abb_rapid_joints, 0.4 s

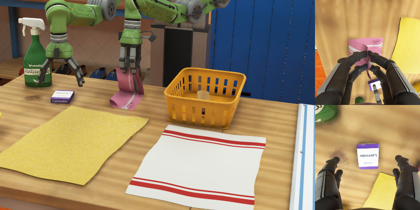R joints 7 34 18 52 133 131 22, 632 -264 72, 0 0 -100, -23 97 0, 126, tips 18 -74 146, 18 74 146, -18 74 146, -18 -74 146. L joints -28 6 57 49 129 128 -19, 551 -28 118, 17 0 -98, 98 0 17, 0, tips 19 4 148, 18 -6 147, -18 -5 147, -18 6 148. Torso joints 776. Camera 2175 548 685, -89 -26 -38, -29 96 3
T_ROB_R: MoveAbsJ [6.9,33.8,18.2,52.0,132.6,130.8,22.3], vmax, fine, tool0;
T_ROB_R: g_MoveTo 126.1;
T_ROB_R: Set_thumb [18.1,-74.5,146.4];
T_ROB_R: Set_index [18.4,74.2,146.5];
T_ROB_R: Set_middle [-18.4,73.8,146.2];
T_ROB_R: Set_ring [-18.4,-74.2,146.1];
T_ROB_L: MoveAbsJ [-28.0,5.6,57.0,48.8,129.0,128.4,-19.4], vmax, fine, tool0;
T_ROB_L: g_MoveTo 0.0;
T_ROB_L: Set_thumb [18.7,3.7,147.9];
T_ROB_L: Set_index [18.4,-6.3,146.9];
T_ROB_L: Set_middle [-18.4,-5.2,146.6];
T_ROB_L: Set_ring [-18.4,6.1,147.7];
Set_torso [775.7];

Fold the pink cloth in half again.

T_ROB_R: MoveAbsJ [6.9,33.9,18.1,51.9,132.7,130.6,22.4], vmax, fine, tool0;
T_ROB_R: Set_thumb [18.1,-74.4,146.4];
T_ROB_R: Set_index [18.4,73.2,146.5];
T_ROB_R: Set_middle [-18.4,73.9,146.2];
T_ROB_R: Set_ring [-18.4,-73.5,146.4];
T_ROB_L: MoveAbsJ [-24.6,20.7,43.6,38.1,135.9,123.2,-17.2], vmax, fine, tool0;
T_ROB_L: Set_thumb [18.4,-22.6,132.0];
T_ROB_L: Set_index [18.4,27.7,125.6];
T_ROB_L: Set_middle [-18.4,27.2,124.9];
T_ROB_L: Set_ring [-18.4,-28.3,125.1];
